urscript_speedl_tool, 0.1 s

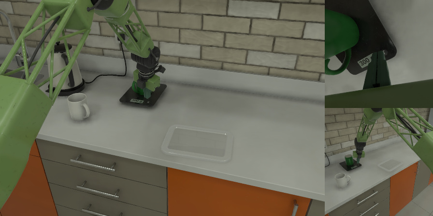R -81 687 1194, -3 97 26, 78 18 -60, 0. Base. Camera 728, -1 53 85, 100 2 0

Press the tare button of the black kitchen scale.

speedl(in_tool([-0.006, 0.013, 0.024, 0.00, 0.00, 0.00]), a=5)
rq_move(255)
set_base([0.000, 0.000, 0.00])
